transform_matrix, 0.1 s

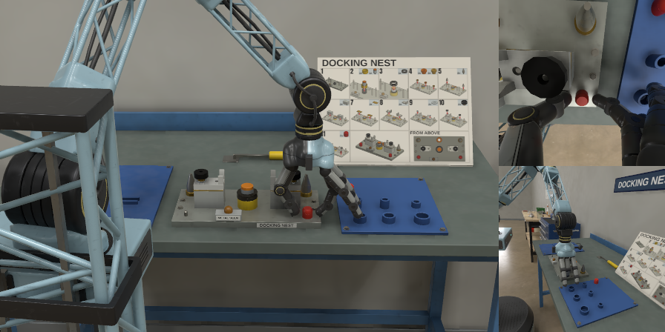R 495 -389 33, 0 -1 -100, 8 -100 1, 35, tips 0 -30 175, 30 111 167, 0 28 178, -30 111 167. Base. Camera -911 -462 750, 91 13 -40, 14 -99 -1
matrix: 0.997 0.081 0.004 0.495 0.081 -0.997 -0.005 -0.389 0.004 0.005 -1.000 0.033; gripper: 0.035; thumb: 0.000 -0.030 0.175; index: 0.030 0.111 0.167; middle: 0.000 0.028 0.178; ring: -0.030 0.111 0.167
base: 0.000 0.000 0.000

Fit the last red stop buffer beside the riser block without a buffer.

matrix: 0.997 0.081 0.004 0.495 0.081 -0.997 -0.005 -0.389 0.004 0.005 -1.000 0.044; thumb: 0.000 -0.030 0.176; index: 0.030 0.123 0.158; ring: -0.030 0.123 0.158
